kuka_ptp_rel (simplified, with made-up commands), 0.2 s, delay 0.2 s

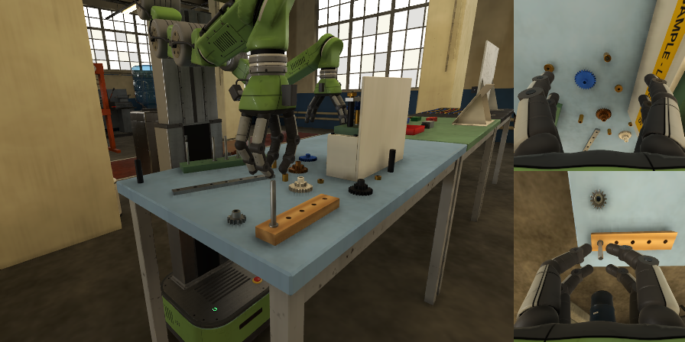R joints 13 41 24 35 135 126 32, 647 -333 995, -2 0 -100, 0 100 0, 19, tips 19 -18 147, 18 17 146, -18 18 147, -18 -18 147. L joints 11 -35 77 76 110 159 -81, 407 259 1009, 0 0 -100, 100 0 0, 126, tips 18 74 147, 18 -74 147, -18 -74 147, -18 74 147. Torso joints 809. Base. Camera 965 -683 1118, -68 68 -27, 72 70 -3

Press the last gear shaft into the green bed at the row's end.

R: PTP_REL {A1 -0.11, A2 2.10, A3 -2.09, A4 -1.21, A5 0.99, A6 -1.79, A7 1.11}
R: GRIP(20.1)
